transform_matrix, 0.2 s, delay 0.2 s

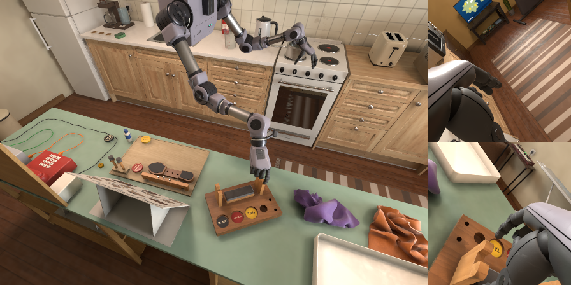R 609 -486 156, -4 -6 -100, 58 -81 3, 46, tips 15 5 124, 24 88 126, 5 44 74, -11 40 66, -27 38 59. L 593 425 257, 0 0 -100, -100 0 0, 96, tips 15 12 123, 26 -105 124, 5 -106 125, -16 -106 122, -40 -102 103. Base. Camera 682 -1029 892, -33 61 -72, 89 46 -1
right matrix: 0.811 0.583 -0.038 0.609 0.581 -0.812 -0.063 -0.486 -0.068 0.029 -0.997 0.156; gripper: 0.046; thumb: 0.015 0.005 0.124; index: 0.024 0.088 0.126; middle: 0.005 0.044 0.074; ring: -0.011 0.040 0.066; little: -0.027 0.038 0.059
left matrix: 0.000 -1.000 0.002 0.593 -1.000 0.000 -0.002 0.425 0.002 -0.002 -1.000 0.257; gripper: 0.096; thumb: 0.015 0.012 0.123; index: 0.026 -0.105 0.124; middle: 0.005 -0.106 0.125; ring: -0.016 -0.106 0.122; little: -0.040 -0.102 0.103
base: 0.000 0.000 0.000

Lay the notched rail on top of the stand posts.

right matrix: 0.857 0.515 -0.012 0.527 0.514 -0.857 -0.033 -0.500 -0.027 0.023 -0.999 0.186; index: 0.024 0.089 0.126; middle: 0.005 0.044 0.073
left matrix: 0.000 -1.000 0.001 0.592 -1.000 0.000 -0.001 0.425 0.001 -0.001 -1.000 0.256
